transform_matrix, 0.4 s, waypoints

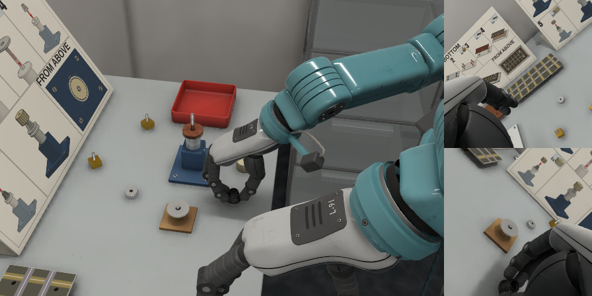R 439 -176 30, 0 0 -100, 100 -9 0, 15, tips 15 30 124, 24 60 125, 7 61 125. L 387 135 228, 0 0 -100, -100 0 0, 96, tips 15 12 123, 21 -106 124, 4 -106 125. Base. Camera 427 378 614, 4 -75 -66, -100 -7 1
right matrix: 0.085 0.996 0.001 0.439 0.996 -0.085 -0.002 -0.176 -0.002 0.001 -1.000 0.030; gripper: 0.015; thumb: 0.015 0.030 0.124; index: 0.024 0.060 0.125; middle: 0.007 0.061 0.125
left matrix: 0.000 -1.000 0.000 0.387 -1.000 0.000 0.000 0.135 0.000 0.000 -1.000 0.228; gripper: 0.096; thumb: 0.015 0.012 0.123; index: 0.021 -0.106 0.124; middle: 0.004 -0.106 0.125
base: 0.000 0.000 0.000

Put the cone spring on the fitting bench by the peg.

right matrix: 0.085 0.996 -0.005 0.438 0.996 -0.085 -0.003 -0.175 -0.003 -0.005 -1.000 0.018; gripper: 0.001; thumb: 0.015 0.033 0.124; index: 0.024 0.059 0.125; middle: 0.007 0.060 0.124
